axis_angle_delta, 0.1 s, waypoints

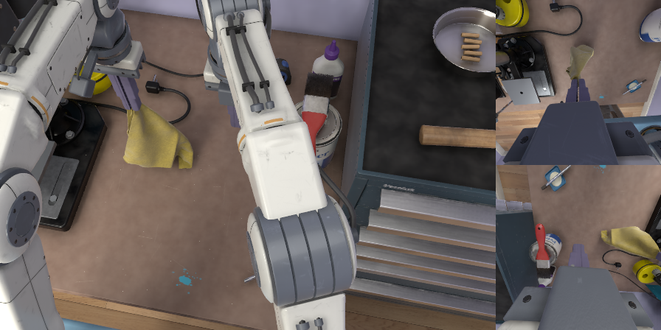R 700 4 252, 0 0 -100, 0 100 0, 0. L 701 184 253, 0 0 -100, 0 -100 0, 2. Camera 294 -100 924, 44 10 -89, 19 -98 -1

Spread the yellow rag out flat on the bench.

right position: 0.0 0.1 0.0; rotation: -0.18 -0.26 -0.95 0.2; gripper: 0.1
left position: 0.0 0.0 0.0; rotation: 0.08 0.02 1.00 0.4; gripper: 0.4
